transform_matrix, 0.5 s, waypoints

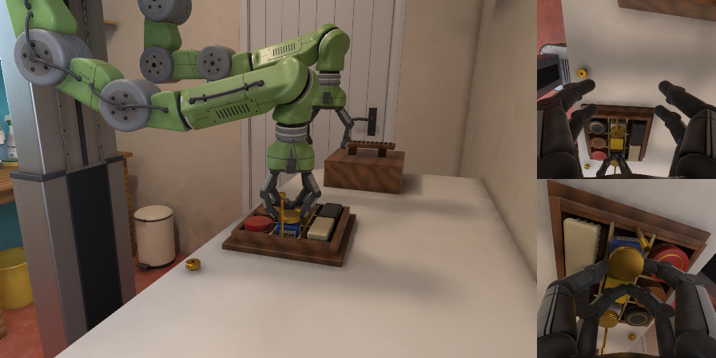R 534 -49 72, -4 11 -99, -94 -35 0, 36, tips 18 -26 146, 18 26 146, -18 5 146, -18 -6 145. L 537 250 166, 0 0 -100, 100 10 0, 79, tips 19 48 146, 18 -48 147, -18 -48 147, -18 48 146. Base. Camera 763 -740 333, -36 90 -26, 93 37 0
right matrix: 0.348 -0.937 -0.043 0.534 -0.931 -0.350 0.105 -0.049 -0.114 0.004 -0.993 0.072; gripper: 0.036; thumb: 0.018 -0.026 0.146; index: 0.018 0.026 0.146; middle: -0.018 0.005 0.146; ring: -0.018 -0.006 0.145
left matrix: -0.099 0.995 -0.002 0.537 0.995 0.099 0.004 0.250 0.004 -0.001 -1.000 0.166; gripper: 0.079; thumb: 0.019 0.048 0.146; index: 0.018 -0.048 0.147; middle: -0.018 -0.048 0.147; ring: -0.018 0.048 0.146
base: 0.000 0.000 0.000

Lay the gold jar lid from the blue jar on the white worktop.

right matrix: 0.657 -0.749 -0.080 0.528 -0.745 -0.662 0.083 -0.052 -0.115 0.005 -0.993 0.073; gripper: 0.021; thumb: 0.018 -0.010 0.141; index: 0.018 0.003 0.138; middle: -0.018 -0.016 0.134; ring: -0.018 0.016 0.134
left gripper: 0.080; thumb: 0.019 0.048 0.147; index: 0.018 -0.047 0.147; middle: -0.018 -0.047 0.147
